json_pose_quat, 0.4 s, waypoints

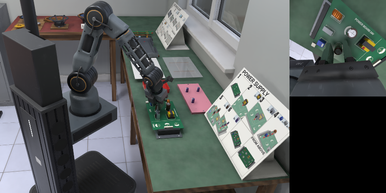R 294 -273 67, 34 3 -94, 10 -100 0, 28. Base. Camera -571 -924 790, 64 55 -53, 67 -74 5
{"arm": {"position": [0.294, -0.273, 0.067], "rotation": [0.007, -0.984, -0.049, -0.172], "gripper": 0.028}, "base": [0.000, 0.000, 0.000]}

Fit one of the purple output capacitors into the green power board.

{"arm": {"position": [0.312, -0.271, 0.096], "rotation": [-0.010, -0.984, 0.049, -0.172]}, "base": [0.000, 0.000, 0.001]}
